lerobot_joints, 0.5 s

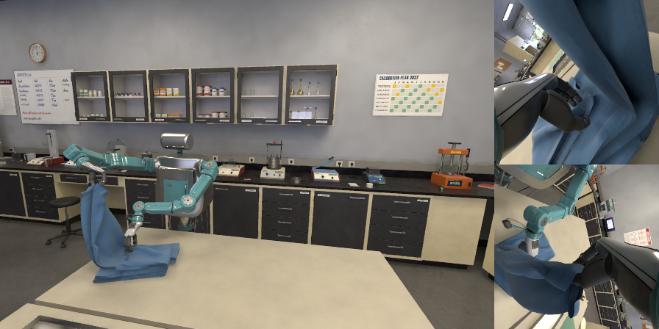R joints 107 16 -68 26 117 -99 -106, 613 -151 439, 36 24 -90, -49 87 4, 1, tips 15 36 125, 22 51 126, 5 53 127. L joints 57 -6 -72 68 4 -89 76, 537 -35 83, 6 12 -99, -97 -21 -9, 35, tips 15 -22 124, 21 -72 125, 4 -72 125. Torso joints 357. Base. Camera 1535 862 778, -96 -23 -18, -24 97 1
{"right_j1.pos": 106.5, "right_j2.pos": 15.8, "right_j3.pos": -67.5, "right_j4.pos": 26.1, "right_j5.pos": 117.5, "right_j6.pos": -98.7, "right_j7.pos": -106.0, "right_grip.pos": 1, "right_thumb_x.pos": 14.8, "right_thumb_y.pos": 36.3, "right_thumb_z.pos": 125.3, "right_index_x.pos": 21.9, "right_index_y.pos": 51.5, "right_index_z.pos": 125.9, "right_middle_x.pos": 5.0, "right_middle_y.pos": 52.7, "right_middle_z.pos": 126.6, "left_j1.pos": 56.5, "left_j2.pos": -5.8, "left_j3.pos": -72.5, "left_j4.pos": 67.9, "left_j5.pos": 4.3, "left_j6.pos": -88.7, "left_j7.pos": 76.5, "left_grip.pos": 37, "left_thumb_x.pos": 15.1, "left_thumb_y.pos": -21.6, "left_thumb_z.pos": 124.2, "left_index_x.pos": 21.0, "left_index_y.pos": -72.1, "left_index_z.pos": 125.3, "left_middle_x.pos": 4.0, "left_middle_y.pos": -72.0, "left_middle_z.pos": 125.2, "t1.pos": 356.8, "forward.pos": 0.0, "left.pos": 0.0, "turn_left.pos": 0.0}

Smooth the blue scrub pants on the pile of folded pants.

{"right_j1.pos": 106.5, "right_j2.pos": 15.9, "right_j3.pos": -67.5, "right_j4.pos": 26.5, "right_j5.pos": 117.5, "right_j6.pos": -98.6, "right_j7.pos": -105.8, "right_grip.pos": 0, "right_thumb_x.pos": 19.2, "right_thumb_y.pos": 69.4, "right_thumb_z.pos": 110.8, "right_index_x.pos": 18.7, "right_index_y.pos": 30.7, "right_index_z.pos": 115.7, "right_middle_x.pos": 5.0, "right_middle_y.pos": 40.5, "right_middle_z.pos": 119.9, "left_j1.pos": 59.2, "left_j2.pos": -4.7, "left_j3.pos": -76.6, "left_j4.pos": 69.8, "left_j5.pos": 9.2, "left_j6.pos": -89.4, "left_j7.pos": 78.7, "left_grip.pos": 37, "left_thumb_x.pos": 15.0, "left_thumb_y.pos": -21.8, "left_thumb_z.pos": 124.2, "left_index_x.pos": 20.9, "left_index_y.pos": -71.9, "left_index_z.pos": 125.3, "left_middle_x.pos": 4.2, "left_middle_y.pos": -72.5, "left_middle_z.pos": 125.4, "t1.pos": 357.2, "forward.pos": 0.0, "left.pos": 0.1, "turn_left.pos": 0.0}
